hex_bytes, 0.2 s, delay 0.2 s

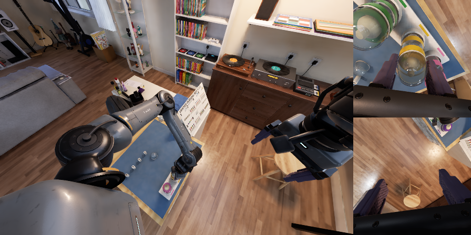R 253 311 97, 0 100 0, -42 0 91, 94. L -3 824 151, -20 98 -3, 11 0 -99, 51. Base. Camera 1735, 0 81 58, 100 0 0

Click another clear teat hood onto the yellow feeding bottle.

8008008008008008000007E37FB8197FA89D8028EC800800800
